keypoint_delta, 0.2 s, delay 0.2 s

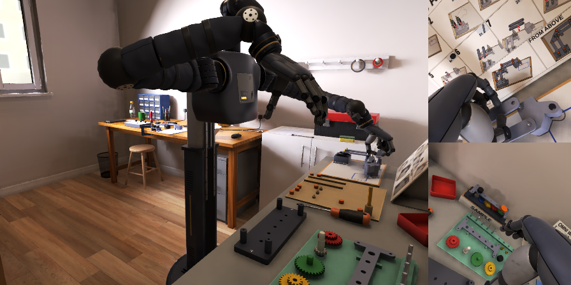R 171 74 575, 0 100 0, 81 0 -59, 96, tips 15 -12 123, 21 106 124, 4 106 125, -13 107 122, -28 104 102. L 684 304 1061, 3 100 -2, -82 3 58, 6, tips 18 -31 106, 18 -61 108, 6 -45 63, -10 -42 56, -22 -42 51. Base. Camera 388, 0 22 97, 100 0 0

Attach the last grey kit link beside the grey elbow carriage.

R500500500t500500500 L499503499506500498495500505t500497498i501506497m500500500r499500501l501500500 B500500500
